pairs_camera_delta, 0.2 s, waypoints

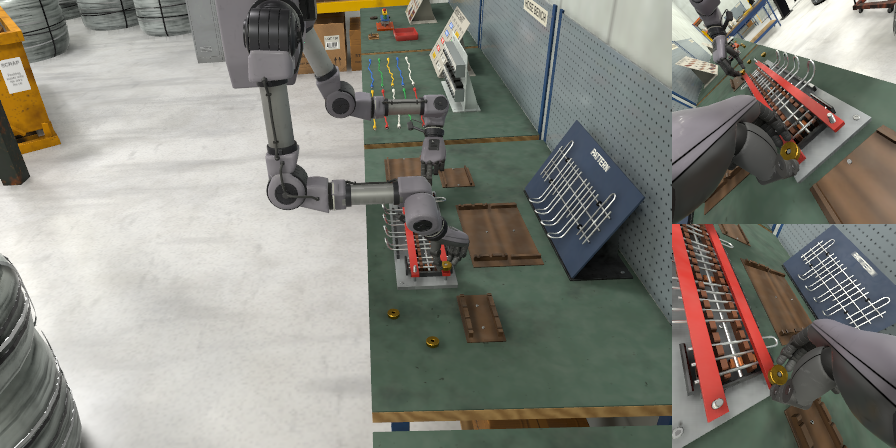R 285 100 1490, 7 85 52, 79 -36 49, 29, tips 14 24 124, 22 69 126, 5 67 125, -12 43 56, -28 40 51. L 300 -147 1885, 7 84 53, 20 -54 82, 29, tips 16 -25 125, 22 -69 125, 5 -69 125, -12 -43 56, -28 -40 51. Base. Camera 955, -7 -85 -52

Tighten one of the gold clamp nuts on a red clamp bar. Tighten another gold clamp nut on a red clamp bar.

R: position x=+1 y=-1 z=+0 rotation rx=-1.0 ry=-20.5 rz=-12.7 grip=+8 thumb thumb_x=+0 thumb_y=-3 thumb_z=+0 index index_x=+0 index_y=+3 index_z=+0 middle middle_x=+0 middle_y=+5 middle_z=+0 ring ring_x=+0 ring_y=-1 ring_z=+5 little little_x=+0 little_y=-1 little_z=+4 | L: position x=+0 y=+1 z=+0 rotation rx=-2.1 ry=-20.3 rz=-13.0 grip=+8 thumb thumb_x=+0 thumb_y=+4 thumb_z=+0 index index_x=+0 index_y=-4 index_z=+0 middle middle_x=+0 middle_y=-4 middle_z=+0 ring ring_x=+0 ring_y=+2 ring_z=+7 little little_x=+0 little_y=+1 little_z=+5 | base forward=+0 left=+0 turn_left=+0.0
